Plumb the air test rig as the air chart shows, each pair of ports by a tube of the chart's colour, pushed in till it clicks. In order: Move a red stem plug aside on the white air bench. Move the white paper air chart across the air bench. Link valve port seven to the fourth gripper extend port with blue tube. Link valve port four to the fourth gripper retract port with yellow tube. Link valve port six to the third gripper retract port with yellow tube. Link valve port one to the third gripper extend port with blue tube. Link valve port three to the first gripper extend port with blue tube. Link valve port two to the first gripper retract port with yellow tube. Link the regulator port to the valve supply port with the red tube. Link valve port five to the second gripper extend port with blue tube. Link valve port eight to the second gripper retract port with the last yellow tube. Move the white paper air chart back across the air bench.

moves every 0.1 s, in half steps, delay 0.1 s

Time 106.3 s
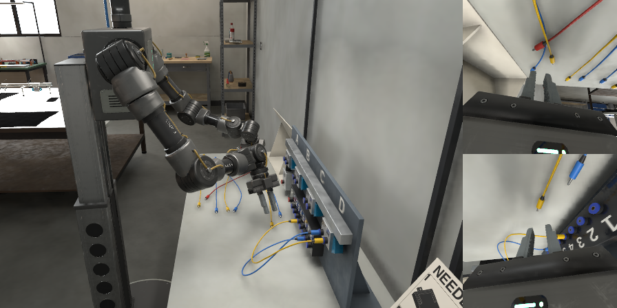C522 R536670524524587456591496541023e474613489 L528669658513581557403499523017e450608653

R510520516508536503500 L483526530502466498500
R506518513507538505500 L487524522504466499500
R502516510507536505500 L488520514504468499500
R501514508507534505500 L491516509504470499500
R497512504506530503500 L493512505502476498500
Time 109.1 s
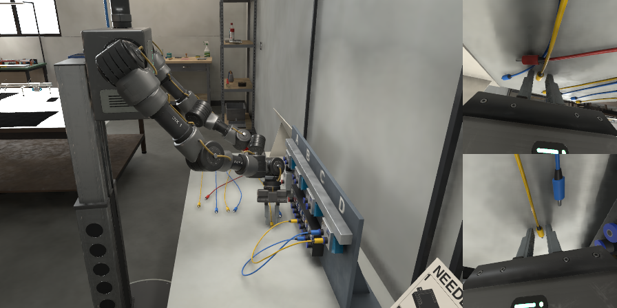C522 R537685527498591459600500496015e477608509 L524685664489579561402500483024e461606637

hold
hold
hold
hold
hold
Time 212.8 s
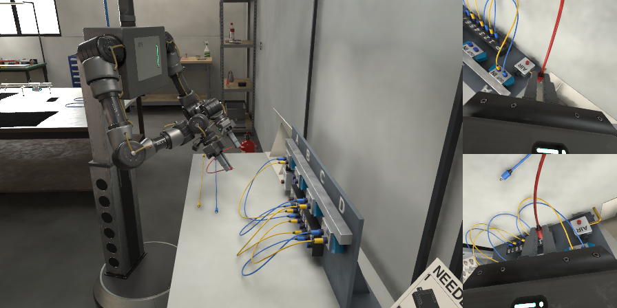C522 R503645562553583484528500596011e412618534 L514641614555575462492550586011e455620705

B559499480
B551499482
R497498503 B543499486
B530499491
B514500496
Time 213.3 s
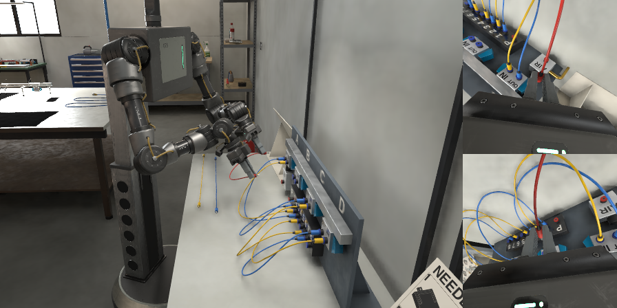C522 R523646547552583481534500594011e430618525 L538642599552575459497550587011e483620692

hold
hold
hold
hold
hold
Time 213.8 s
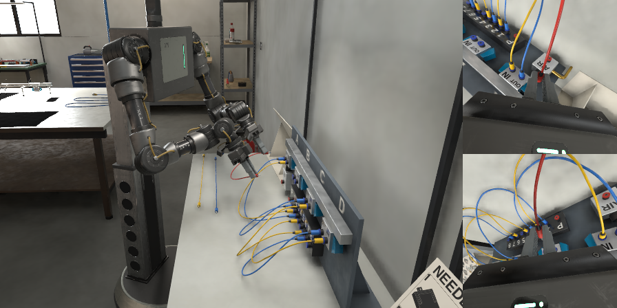C522 R522645548552583481534500594011e430618524 L537641599552574458497550587011e484620692

hold
hold
R496498501
hold
hold
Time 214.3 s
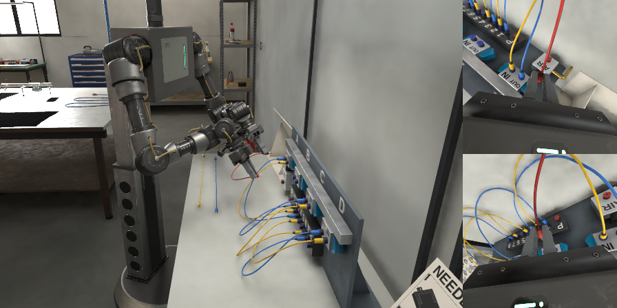C522 R522645548552583481534500594011e430618524 L537641599552575459497550587011e484620692

R527514503496494508500 L487514505499502504500
R553528504495486517500 L473530508499506509500
R574538510494480524500 L472558504500506511500
R581544513491476527500 L487578494500506511500
R579554514489474527500 L515590476501502504500
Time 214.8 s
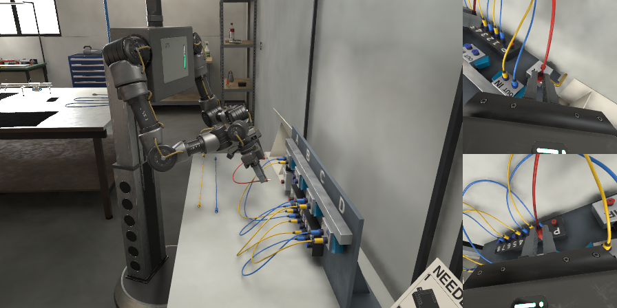C522 R535652549542589483522509597011e440620543 L533651599546578457497550587011e476623691

R566568512489472527500 L537590461501496496500
R539580514492474524500 L549578459500494489500
R517580513492476520500 L543564465500494489500
R503564509494482513500 L529542475499496492500
R501542504496488508500 L520526484
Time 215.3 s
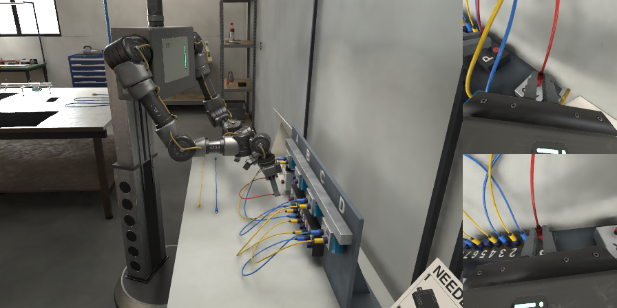C522 R544669552528594483499518598011e452615553 L542669590551575459497550587011e483621684

R500524500 L512514491
R502512499 L507506495
hold
hold
hold
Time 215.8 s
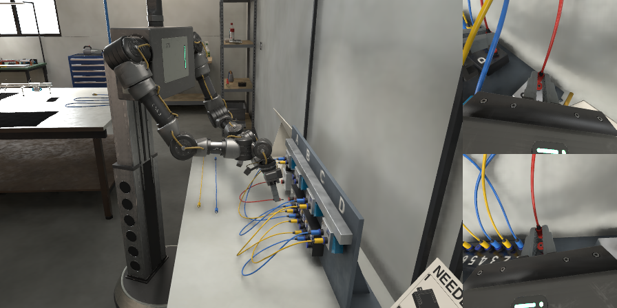C522 R545673552527595483497518598011e453615554 L544671589552575458497550586011e483621682

R506496494498500501500 L506502506
R512496487 L514506510
R519496489 L519506510
R520500497499500498500 L518502504
R522498501 L520500501
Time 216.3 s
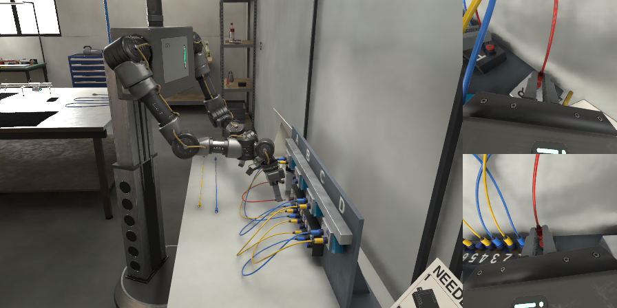C522 R548672550527595482497519598011e456613554 L547672591552575458497550587011e484621683

R520500501 L522498501e516494496
R523498500 L522498501
R526500501 L526498501
R528500501 L530500500
R530500500 L532500499
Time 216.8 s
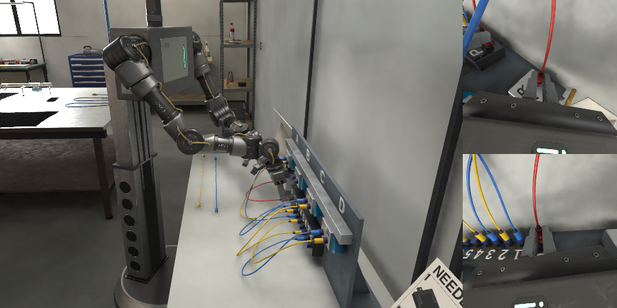C522 R552672551527595482497520598011e462609556 L550672591551575458497550587011e487620682

L530500500
R522500501
hold
hold
R509500501 L509500501
R496500499 L497500499
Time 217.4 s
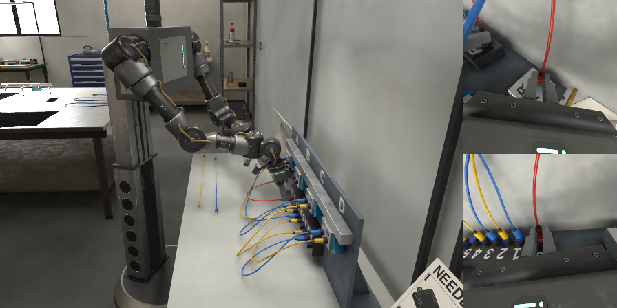C522 R552672551526595482497520598011e463608556 L551672591550576458497550587011e487620681

R494500500 L496500499
hold
hold
R496500501500500500514 L498498501502500499515
R496500501501500502512 L496498501502500499512
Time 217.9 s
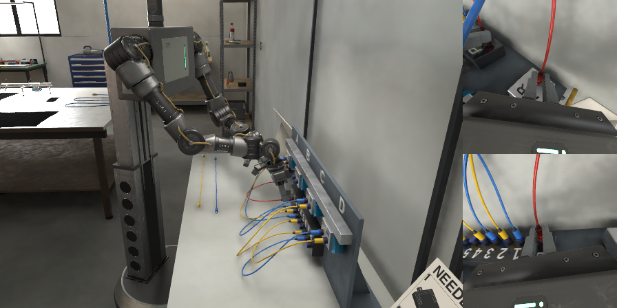C522 R552672550528594482497520598011e461610555 L551672591552575458497550586011e487620682

L496498501500500500500
hold
hold
hold
hold
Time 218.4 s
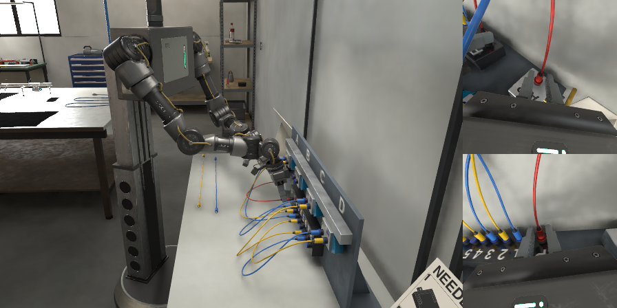C522 R552672551527595482497519598023e460610555 L551672591552575459497550587023e486620682

hold
R485492501 L493484509
R470486505 L485468516
R463484509 L480460522
R466482512499502498500 L476460521
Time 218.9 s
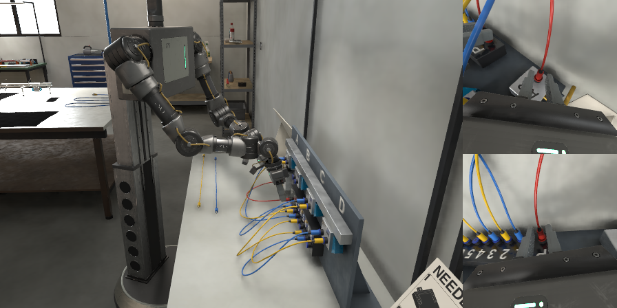C522 R548671551527595482497519598023e456613554 L549668593552575459497550587023e485620686

R476462504502508495500 L469454526501502502500e489502536
R480438492507516489500 L467448531500504506500e483502536
R470430475511524483500 L480454545498504507500e474504533
R452438460512528481500 L497470556500502506500
R431452450512526481500 L515498558501500502500
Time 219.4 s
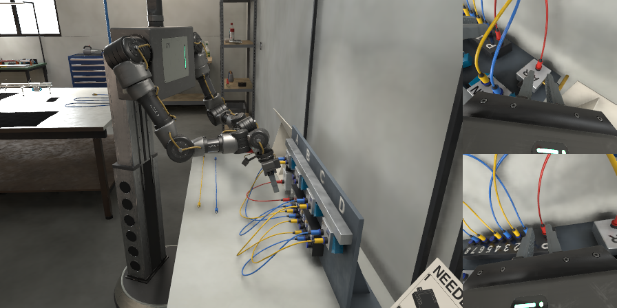C522 R541658549533593483510514598023e446618547 L543657602548576457497550586023e480621694

R422462448510522480500 L527518550501498496500
R418472449508520480500 L528524543500496494500
R422476454506520481500 L519518536500496494500
R435478462505516483500 L508508523
R449480472504514488500
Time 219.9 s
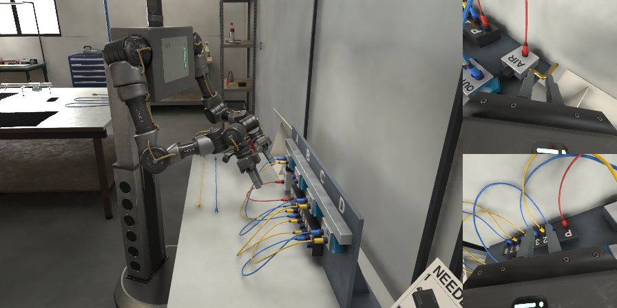C522 R522650538546587483529503596023e424624538 L548660613551575458497550587023e479620702

R472488482
R491498493501504497500 L502500499
R501502497
hold
hold
